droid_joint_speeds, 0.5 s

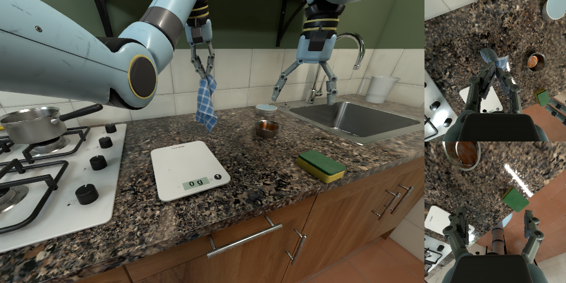R joints 87 -22 10 -1 -96 22, 642 6 170, 0 0 -100, 0 -100 0, 104. L joints 64 6 68 3 -110 19, 682 299 222, 34 3 -94, 36 -93 10, 2. Torso joints 494. Head 24 29. Camera 156 37 289, 80 36 -48, 41 -91 0

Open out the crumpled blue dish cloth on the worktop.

[0.00, 0.00, -0.01, 0.00, 0.00, 0.00, 0.00, -0.14, 0.09, 0.18, -0.01, 0.25, -0.91, 0.95, 0.000, 0.00, 0.00]
